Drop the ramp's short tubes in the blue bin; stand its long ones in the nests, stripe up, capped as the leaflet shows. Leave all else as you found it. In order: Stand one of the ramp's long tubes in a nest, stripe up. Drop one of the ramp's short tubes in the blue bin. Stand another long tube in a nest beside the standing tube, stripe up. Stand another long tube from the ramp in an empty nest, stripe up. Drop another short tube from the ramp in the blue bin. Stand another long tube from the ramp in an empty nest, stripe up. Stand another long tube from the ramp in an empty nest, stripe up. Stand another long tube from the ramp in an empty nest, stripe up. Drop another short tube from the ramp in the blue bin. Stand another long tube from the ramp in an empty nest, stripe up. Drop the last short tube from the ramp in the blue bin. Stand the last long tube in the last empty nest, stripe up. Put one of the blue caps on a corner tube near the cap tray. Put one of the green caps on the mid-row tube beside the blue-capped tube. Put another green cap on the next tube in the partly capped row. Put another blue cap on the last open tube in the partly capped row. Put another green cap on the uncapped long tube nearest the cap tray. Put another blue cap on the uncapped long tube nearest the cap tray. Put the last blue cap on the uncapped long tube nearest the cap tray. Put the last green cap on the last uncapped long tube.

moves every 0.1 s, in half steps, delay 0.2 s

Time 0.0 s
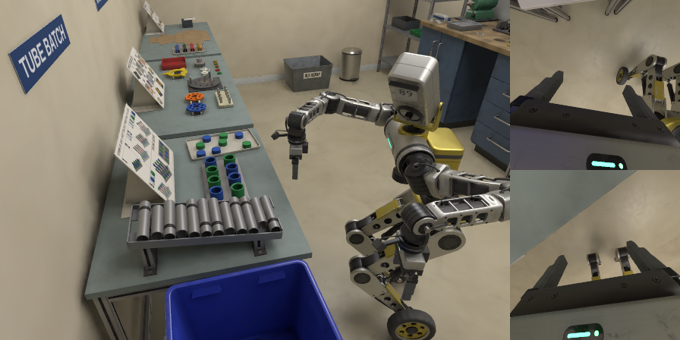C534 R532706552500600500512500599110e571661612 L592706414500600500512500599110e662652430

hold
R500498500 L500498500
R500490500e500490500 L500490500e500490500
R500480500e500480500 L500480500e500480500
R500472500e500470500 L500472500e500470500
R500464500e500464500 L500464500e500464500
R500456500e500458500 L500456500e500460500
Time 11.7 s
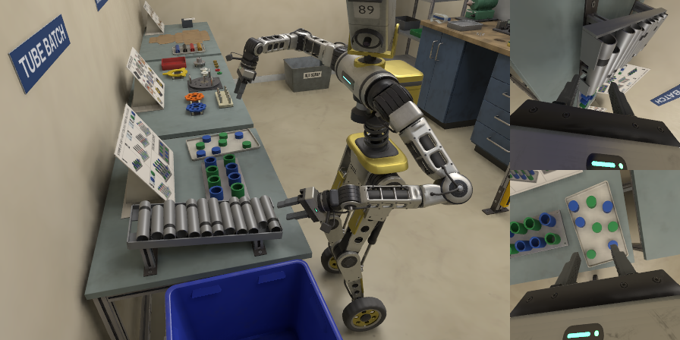C534 R473655628461591491479500598056e550613679 L515692473413543525454412490053e634664458

hold
R500500500
hold
L496500502
L476510505
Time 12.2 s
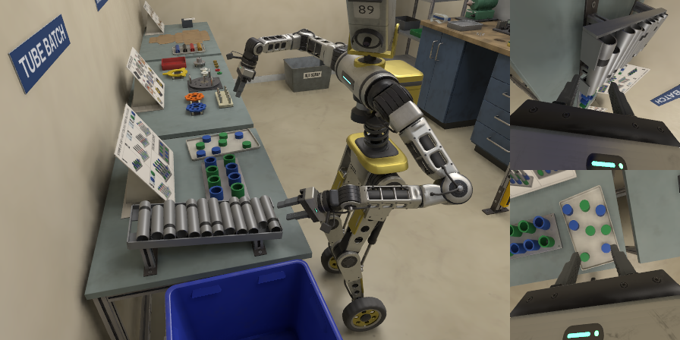C534 R472656632459591491479500598056e552613680 L515692473413543525454412490053e634664458

L456522511499498501500
L451524514
L456520514500500500500
L470514508
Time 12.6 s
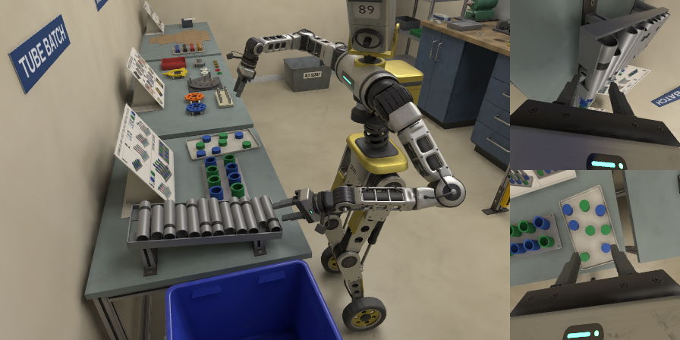C534 R472656632459591491479500598056e552613680 L508695474413542524454411490053e627671461

L486508503500500500460
L496504502500500500460
L500500500500500500460
L500502500501500499490
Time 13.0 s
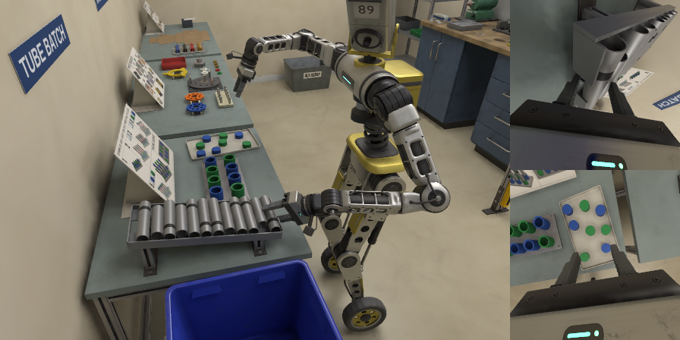C534 R472656632459591491479500598056e552613680 L502698476412542524455411490037e623673462

L500498500500500500490
L506484500500500500490
L506464506497500500500
L495444528485508505500
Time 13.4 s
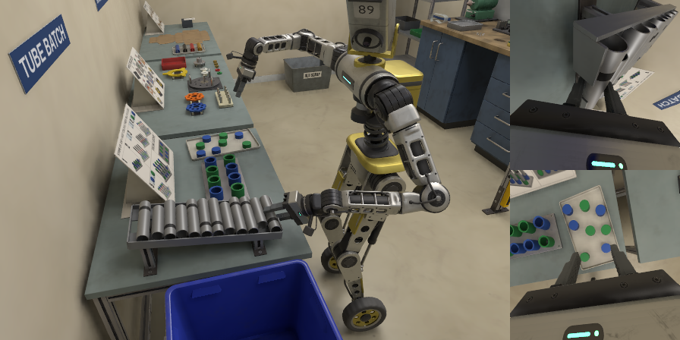C534 R472656632459591491479500598056e552613680 L503698476413542524455411490035e623673461

L479432554471516511500
L455436579458524515500
L438444593448530520500
L432454603444532521500
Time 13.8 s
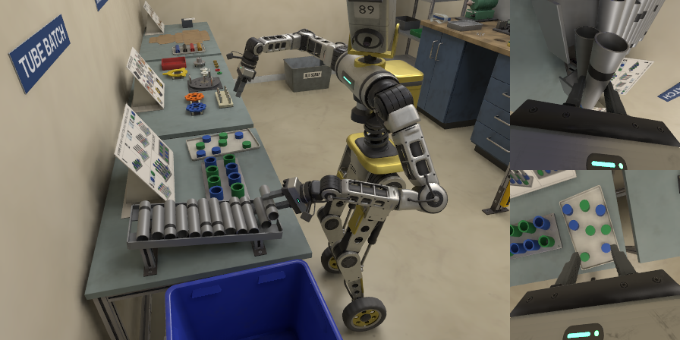C534 R472656632459591491479500598056e552613680 L498684487413542525461409514035e616677463

L430464608444532521500
L427474608445532520500
L426484609445532520500
L428492611445532520500
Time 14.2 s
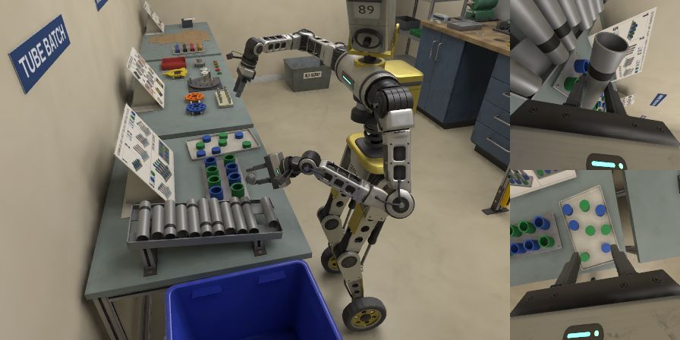C534 R472656632459591491479500598056e552613680 L484676507413540528480418554035e591681467

L428496611445532520500
L428500611447530518500
L428504611448530517500
L429508612451528517500
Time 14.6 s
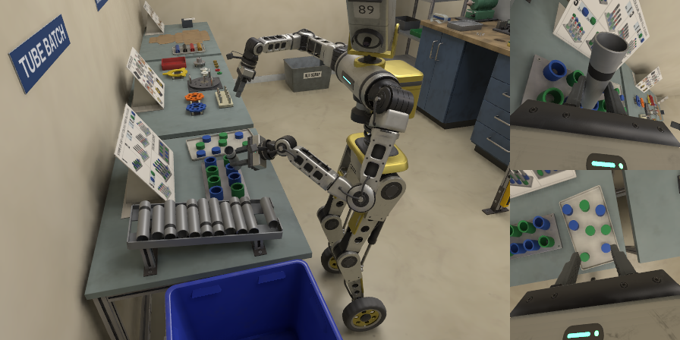C534 R472656632459591491479500598056e552613680 L468674531414540532507448585035e567678477

L430512610455526515500e417454567
L436516608461524515500e425450572
L441518599466520512500e438454574
L458518573476514508500e458466562
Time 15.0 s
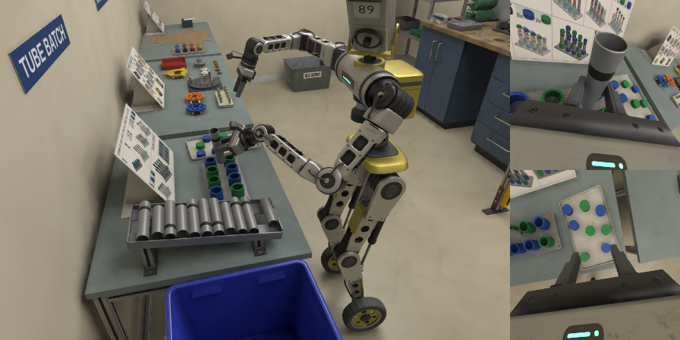C534 R472656632459591491479500598056e552613680 L452676556415541534530483594035e548669492

L476512546487508505500e477478542
L489508520
hold
hold
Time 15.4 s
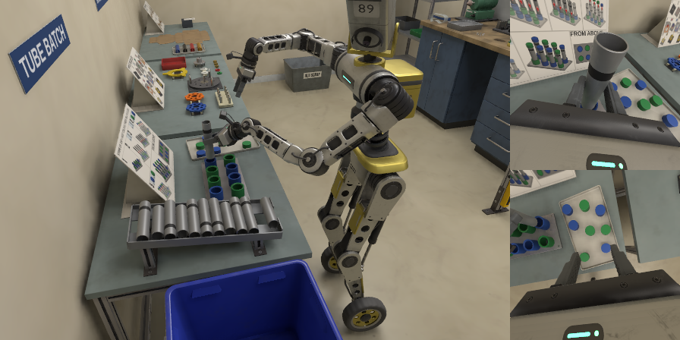C534 R472656632459591491479500598056e552613680 L443678570416542535539500592035e542663502

L501502499499500499500
hold
hold
L499506501501500501500
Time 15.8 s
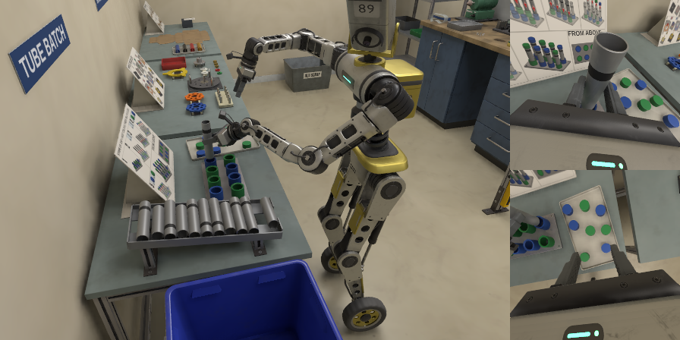C534 R472656632459591491479500598056e552613680 L443679570416542535539501592035e542663502

L499512501504500501500
L500518503
L500522500
L500528500
